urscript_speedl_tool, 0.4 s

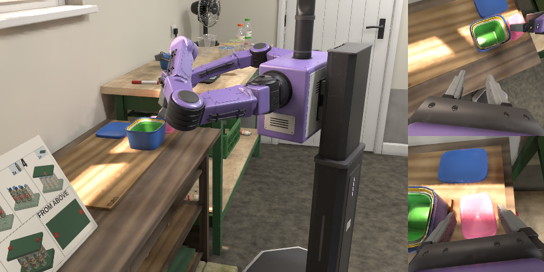R -195 590 1844, -59 81 4, 7 0 100, 94. L -129 425 1499, -29 91 31, 73 0 69, 48. Base. Camera 1411, 0 35 94, 100 1 0

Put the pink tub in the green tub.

speedl(in_tool([-0.016, 0.000, 0.019, 0.00, 0.00, 0.00]), a=5) # right
rq_move(0) # right
speedl(in_tool([0.000, 0.000, 0.000, 0.00, 0.00, 0.00]), a=5) # left
rq_move(125) # left
set_base([0.000, 0.000, 0.000])
